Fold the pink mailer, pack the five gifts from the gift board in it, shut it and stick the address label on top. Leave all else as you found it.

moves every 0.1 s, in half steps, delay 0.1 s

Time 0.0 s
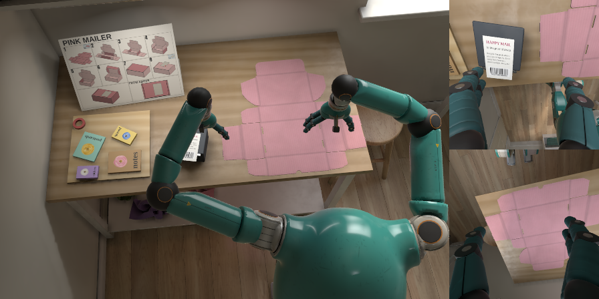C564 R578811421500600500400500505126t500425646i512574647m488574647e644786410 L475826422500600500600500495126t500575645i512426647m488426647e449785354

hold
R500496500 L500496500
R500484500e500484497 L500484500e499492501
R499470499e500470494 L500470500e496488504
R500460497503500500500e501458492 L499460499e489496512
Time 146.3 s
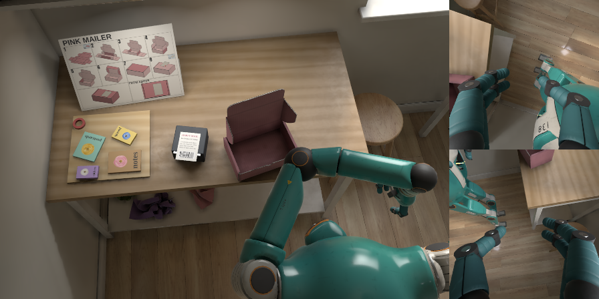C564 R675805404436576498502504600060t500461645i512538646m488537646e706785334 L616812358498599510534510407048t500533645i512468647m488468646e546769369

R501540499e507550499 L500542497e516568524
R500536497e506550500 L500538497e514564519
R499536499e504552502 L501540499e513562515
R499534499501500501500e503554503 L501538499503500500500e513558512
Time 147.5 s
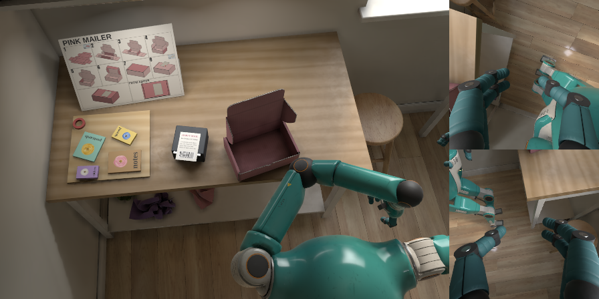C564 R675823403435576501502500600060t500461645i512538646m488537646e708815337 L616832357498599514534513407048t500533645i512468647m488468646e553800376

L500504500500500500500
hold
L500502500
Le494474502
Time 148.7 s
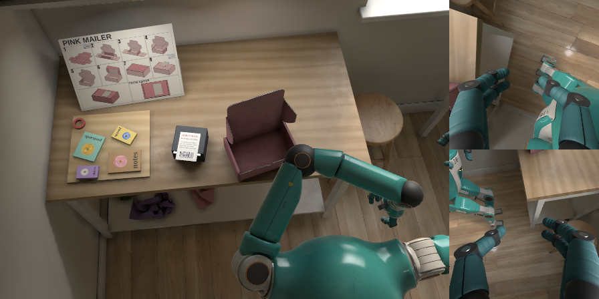C564 R675824403435576501502500600060t500461645i512538646m488537646e708815337 L616832357498599514534514407048t500533645i512468647m488468646e546766371

Le500430457
Le501444462
hold
hold
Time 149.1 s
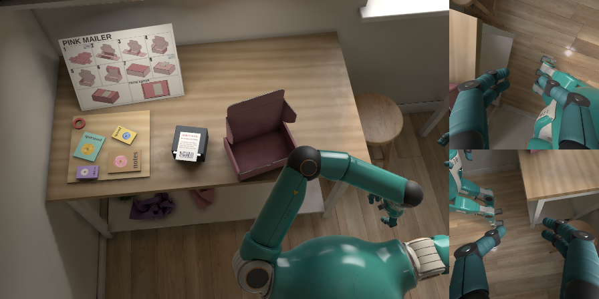C564 R675824403435576501502500600060t500461645i512538646m488537646e708815337 L616832357498599514534514407048t500533645i512468647m488468646e546755363

hold
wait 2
B501501501
B503504502
B506509503
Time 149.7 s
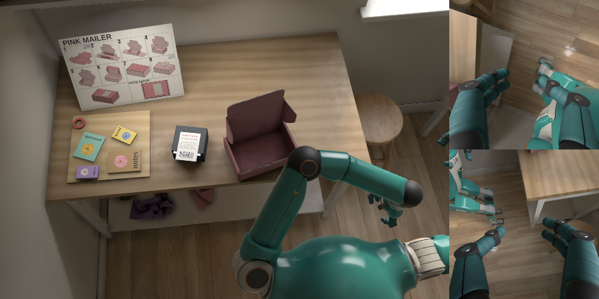C564 R675824403435576501502500600060t500461645i512538646m488537646e707815338 L616832357498599514534514407048t500533645i512468647m488468646e545755364

B510514505
R496500501 B513518506
B516521508
B518525509
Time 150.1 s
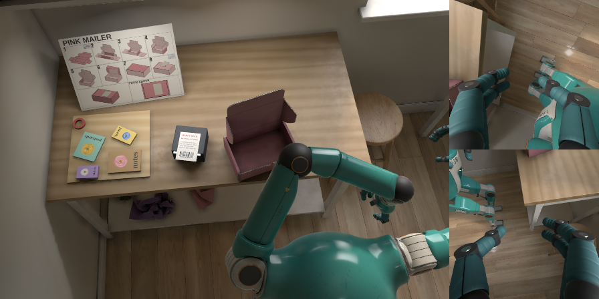C564 R666824409435576500500500600060t500461645i512538646m488537646e698815345 L608832362498599514536514408048t500533645i512468647m488468646e536755368

B520528511
B522531512
B524533512
B525535513
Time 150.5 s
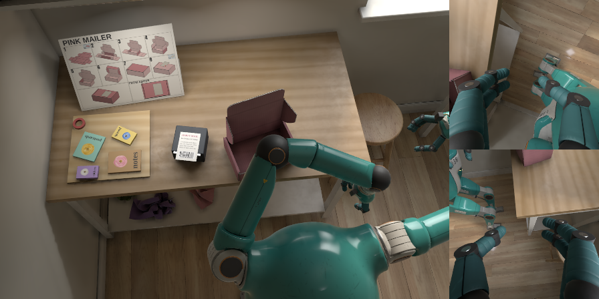C564 R648824420435576498497500600060t500461645i512538646m488537646e682815357 L592832371497599514539514409048t500533645i512468647m488468646e519755375

B526536514
B527537514
B527538514
B527538514
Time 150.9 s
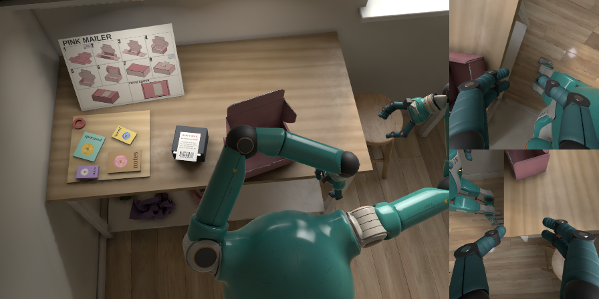C564 R625824433435576495493500600060t500461645i512538646m488537646e661815372 L571832381497599513543513411048t500533645i512468647m488468646e498755382

B527537514
B526536513
B524534513
B523532512
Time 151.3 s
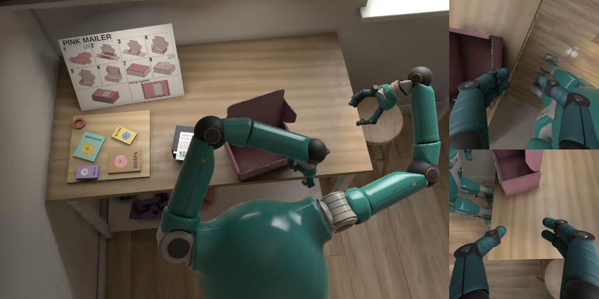C564 R599824446436576492488501599060t500461645i512538646m488537646e641815385 L547832392496599513547513413048t500533645i512468647m488468646e477755389

B521528511
B519525509
B516522508
B513519507
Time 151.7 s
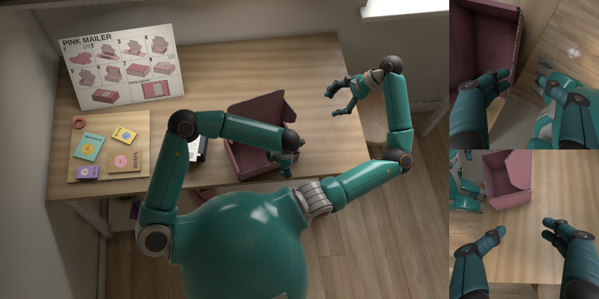C564 R584824454436576490485501599060t500461645i512538646m488537646e625815395 L533832398496599513549513414048t500533645i512468647m488468646e462755393

B511515506
B508511504
B504506502
hold
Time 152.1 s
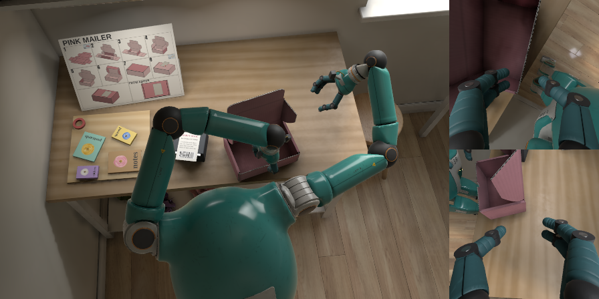C564 R575824457436576489484501599060t500461645i512538646m488537646e619815398 L525832401496599513550513415048t500533645i512468647m488468646e455755395

hold
hold
hold
hold
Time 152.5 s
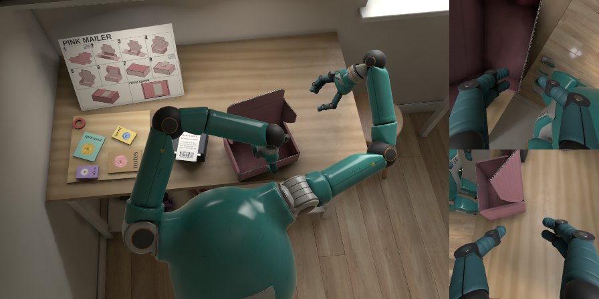C564 R575824457436576489484500599060t500461645i512538646m488537646e619815398 L525832401495599513550513415048t500533645i512468647m488468646e455755395

hold
hold
R457510500e506482492 L487520533493510498500e475544535
R415522501501500499500e508462488 L474540564486522496500e457574557
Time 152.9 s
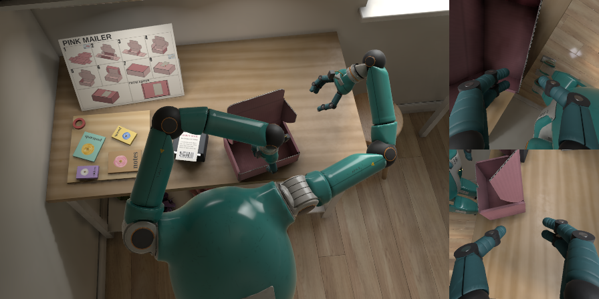C564 R571825457436576489484500599060t500461645i512538646m488537646e619813398 L524834403496599511548512413048t500533645i512468647m488468646e453759398

R405522499e503466497 L467554572483522496500
R419512497 L472562565487518498500
R453506496 L483574544493512498500
L488582529497506500500
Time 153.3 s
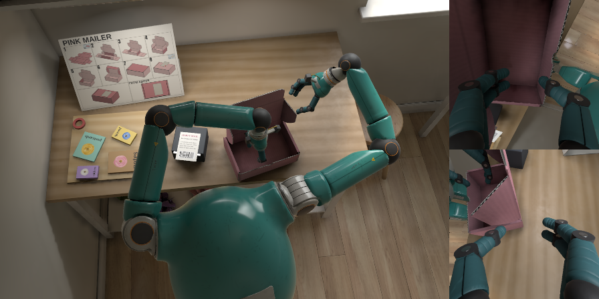C564 R555828457437577489483500599060t500461645i512538646m488537646e619808398 L518848417499600501535502407048t500533645i512468647m488468646e446774407

R497500500 L493588517
R500500500500500500500 L498586507
R500500500 L500562503e508530506
L500536500e507514502
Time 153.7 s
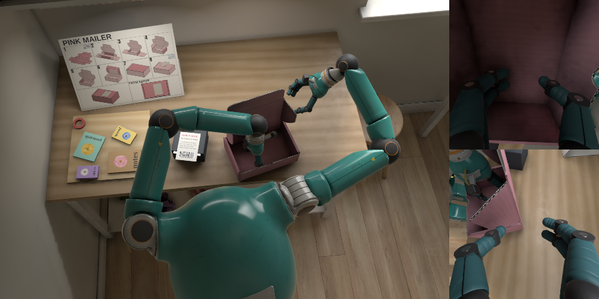C564 R555828457437577489484500599060t500461645i512538646m488537646e619808398 L518865419499600501535501406048t500533645i512468647m488468646e447784409

L501522501e504510502
L500528500e503514503
L500530500
Lt500500501
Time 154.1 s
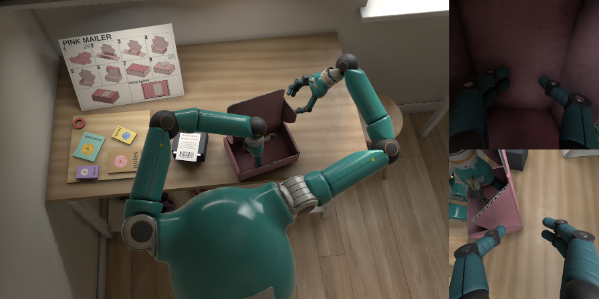C564 R554828456437577490484500599060t500461645i512538646m488537646e619808398 L518865419500600501535501406048t500533644i512468646m488468646e447784409

hold
Lt500497500i500503500m500503500
Lt500493500i500505500m500505500
Lt500492499i500507499m500507499
R501500504 L500528500t500491499
R502498506
hold
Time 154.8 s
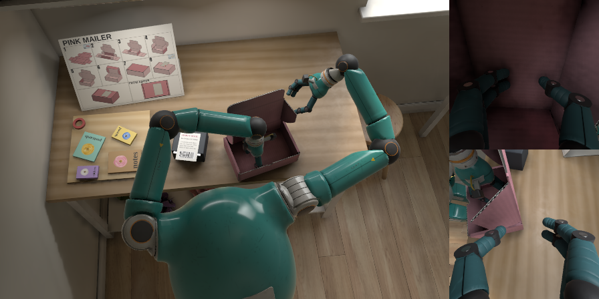C564 R554828457437577490484500599060t500461645i512538646m488537646e619808398 L518866419500600501534501406045t500532644i512469645m488471645e447784409

Lt500494500m500502501
Lt500496501i500502501m500500501
Lt500498501i500500501m500498501
Lt500500501i500499501m500497501
Li500498501
R492502494498492504500 Lt500501501
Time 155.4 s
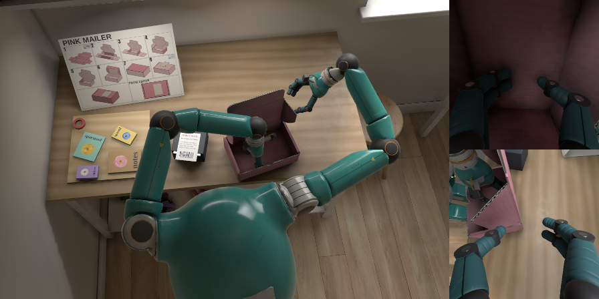C564 R554827456437576489483500599060t500461645i512538646m488537646e619808398 L518866419500600501535501406041t500530644i512472645m488473645e447784409

R474500480497480511500 Lm500496502
R462498475496474517500
R457500479495474518500 Li500497502
R460502485493478517500 Lt500502502
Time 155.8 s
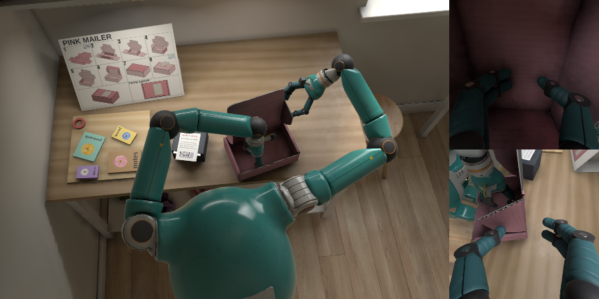C564 R547827451432569476467500594060t500461645i512538646m488537646e617811402 L518866419500600501535501406041t500530644i512472645m488473645e447784409

R464502492493486517500
R475502496495492515500t500502500i500498500m500498500
R486502496497496511500t500511498i500492499m500492499 Li500497501
R493502498497500505500t500518496i500486498m500486498
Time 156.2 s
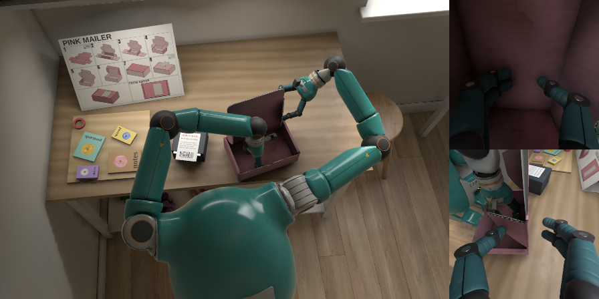C564 R541827449428561468460499591055t500464645i512536646m488535646e615815405 L518865419500600501535501406041t500530644i512472645m488473645e447784409

R494502500497502505500t500511498i500492499m500492499
R494502500t500505500i500494500m500495500
R493502498499500501500t500500502
R493502498499500501500m500498501
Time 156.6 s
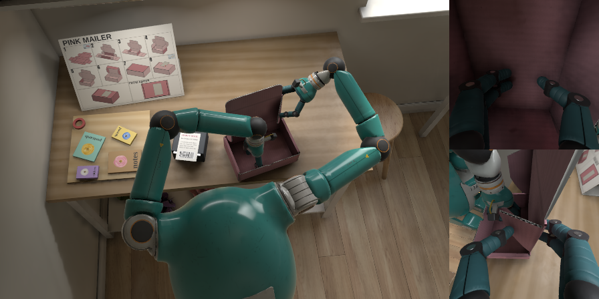C564 R540827448426559468460500592035t500475643i512527646m488526645e615817404 L518865419500600501535501406041t500530644i512472645m488473645e447784409

R493502498t500502501i500497501m500497501
R490502498498500504500i500497500
R485502495498502504500t500503500i500496500m500497500
R485504495498504504500t500504499i500495499m500496499
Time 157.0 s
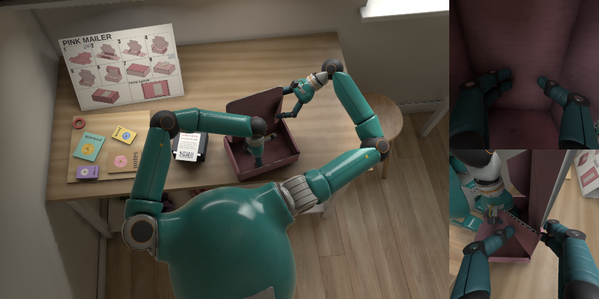C564 R537827447424557468461500592030t500477644i512524646m488524646e615818404 L518865419500600501535501406041t500530644i512472645m488473645e447784409

Rt500505499i500494499m500495499
Rt500505499i500494499m500494499
Rt500505499i500494499m500494499
Rt500506499i500494499m500494499
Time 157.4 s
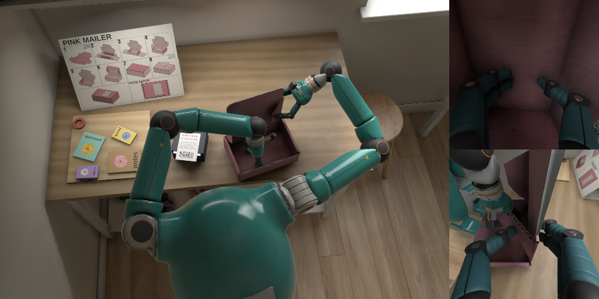C564 R536827447423556469462500592023t500480644i512520646m488520645e615819403 L518865419500600501535501406041t500530644i512472645m488473645e447784409

Rt500507498i500494499m500494499
Rt500508498i500493499m500493499
Rt500508498i500493498m500492498
Rt500508498i500492498m500491498
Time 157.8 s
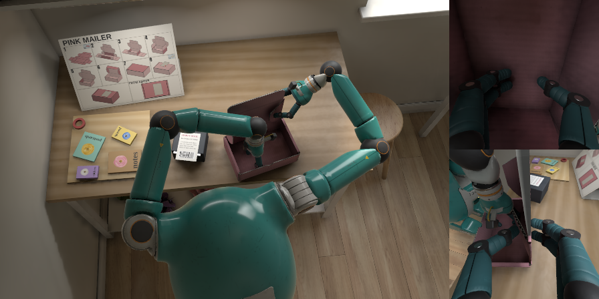C564 R536827447423556469462500592013t500486643i512516645m488516645e615819403 L518865419500600501535501406041t500530644i512472645m488473645e447784409

Rt500508498i500492498m500491498
Rt500508497i500491497m500490497
Rt500508497i500491497m500490497
Rt500508497i500491497m500489497
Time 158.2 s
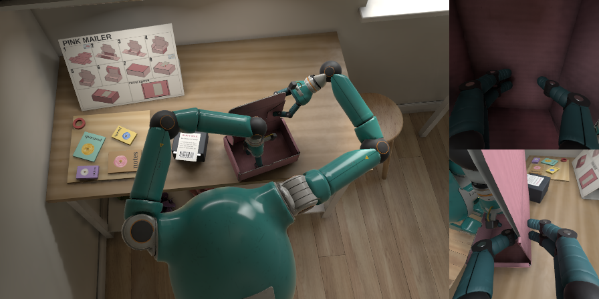C564 R536827447423556469462500592005t500490642i512512644m488513645e615819403 L518865419500600501535501406041t500530644i512472645m488473645e447784409

Rt500505498i500495498m500494498
Rt500501500i500500499m500499500
Rt500499500i500502500m500502500
Rt500497500i500503500m500503500
Rt500496499i500504500m500504499
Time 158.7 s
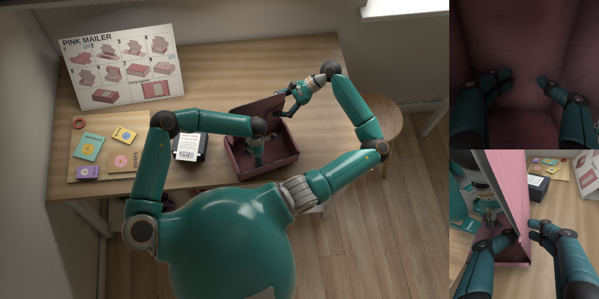C564 R536827447423556469462500592010t500488643i512514645m488516646e615819403 L518865419500600501535501406041t500530644i512472645m488473645e447784409

Rt500492500i500506500m500506499
Rt500488502i500509501m500508500
Rt500487503i500509501m500509501
Rt500488502i500508501m500506501
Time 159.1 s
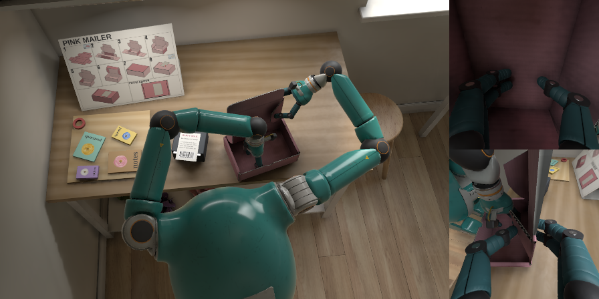C564 R536827447423556469462500592030t500477644i512524646m488524646e615819403 L518865419500600501535501406041t500530644i512472645m488473645e447784409

Rt500491502i500506501m500501501
R505502506500500497500t500486501i500508501m500507501
R521500511502498496500t500483500i500510501m500511501
R534500518505498490500t500485499i500507500m500510500e501474504
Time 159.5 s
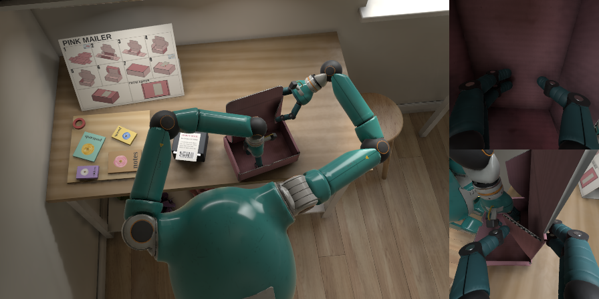C564 R538827447425557468461500592054t500461646i512533647m488531647e615818404 L518865419500600501535501406041t500530644i512472645m488473645e447784409

R541500522508502482500t500494499
R544500522507510478500t500504500
R547502520505516479500t500508500i500501500
R554502516505516485500 L497512503
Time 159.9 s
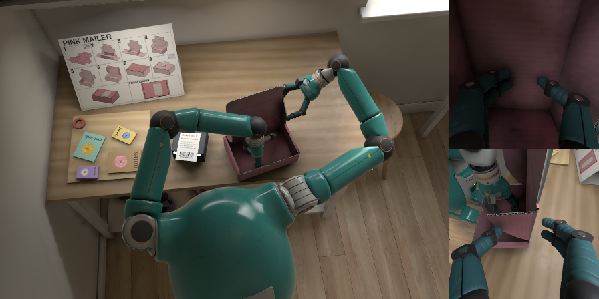C564 R548827452432569476467500594061t500458645i512536647m488537647e617810401 L518865419500600501535501406041t500530644i512472645m488473645e447784409

R569502508503510492500 L497470503
R582498505 L499430496
R582492505 L504408475501502499500t500501500i500498500m500498500e492442485
R569492506 L504414453500504500500e498436480
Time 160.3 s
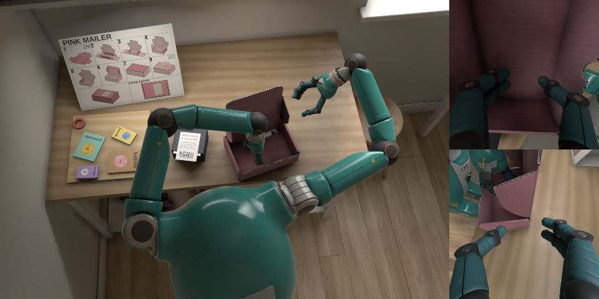C564 R565826454433572481472500596058t500461645i512537647m488537647e620811397 L518853417500600501534501406046t500532646i512469646m488469647e446777408

R468504497500500500500 L496536514499498501500e501526507
hold
hold
hold
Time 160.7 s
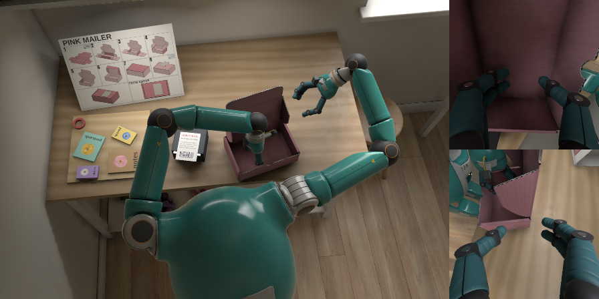C564 R560827454433572481472500596058t500462645i512537647m488537647e619811397 L517857419499600501535501406048t500533645i512468646m488468647e446780409

hold
L500458497
L501418492
L498420459500504500500
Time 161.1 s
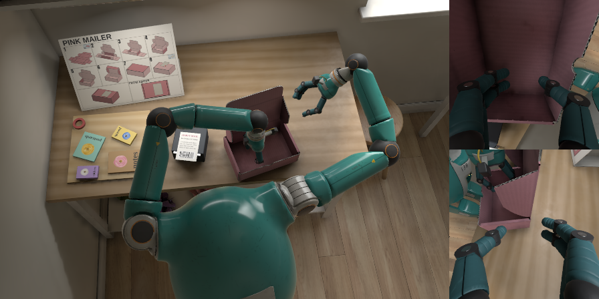C564 R561827453433572481472500596058t500462645i512537647m488537647e619811397 L518848418499600501535501406048t500533645i512468646m488468647e445776407

L492450427500506500500e484454485
L462474424500506500500e462458488
L432490432500506500500
L411500445500506500500
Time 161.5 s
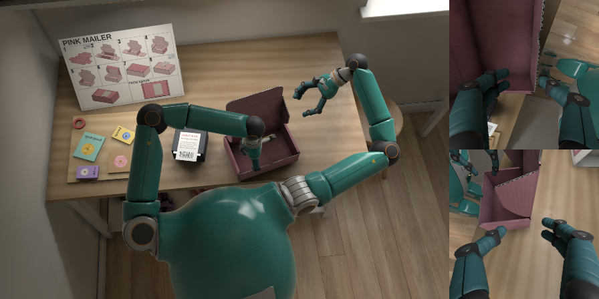C564 R561827453433572481472499596058t500462645i512537647m488537647e619811397 L510841402500600502530502405048t500533645i512468646m488468647e437767405

L403504460499506501500
L401506479499506501500
L398506494499506501500
L396506509499506501500e395508478
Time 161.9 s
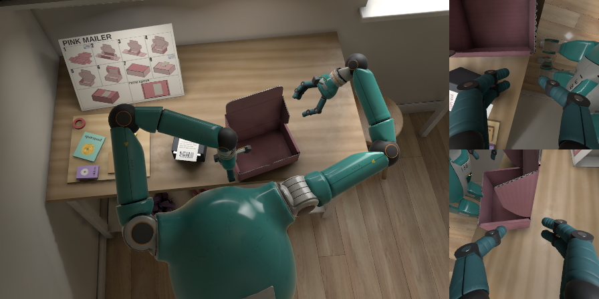C564 R561827453433572481472500596058t500462645i512537647m488537647e619811397 L488842397500600502526502403048t500533645i512468646m488468647e415766403

L397506517499506501500e396510470
L398506521499506501500e395516463
L397506522499506501500e398518454
L397504522499506501500
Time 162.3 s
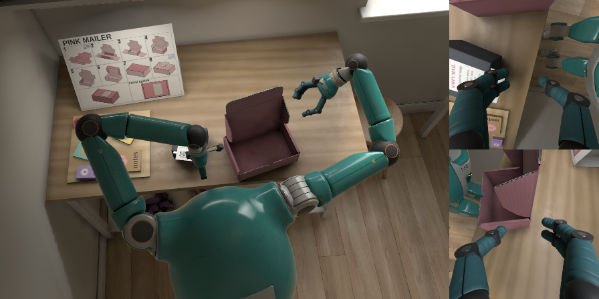C564 R561827453433572481472500596058t500462645i512537647m488537647e619811397 L465843401500600501521501402048t500533645i512468646m488468647e392769394

L398504521
L398504521501504501500
L397502522501506501500
L400502522500506500500
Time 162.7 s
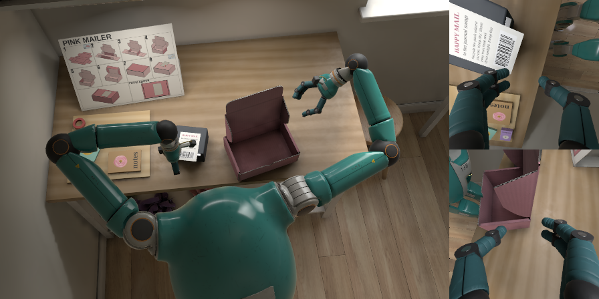C564 R561827453433572481472500596058t500462645i512537647m488537647e619811397 L443843406500600502517502402048t500533645i512468646m488468647e373774379

L401502521499506501500e443512427
L400504522500506503500e453510429
L400504522501506501500e460512431
L398506521500506500500
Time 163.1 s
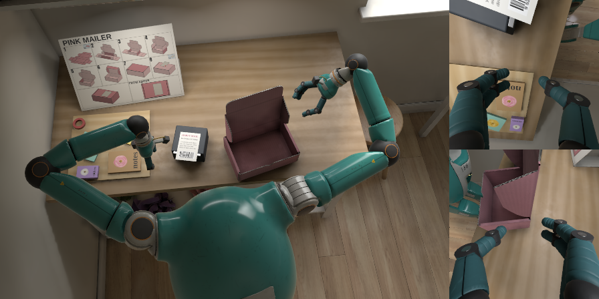C564 R561827453433572481472500596058t500462645i512537647m488537647e619811397 L420844410500600501513501401048t500533645i512468646m488468647e362778363

L400508522501506501500
L400516522501506501500
L411520520500506500500
L446516511
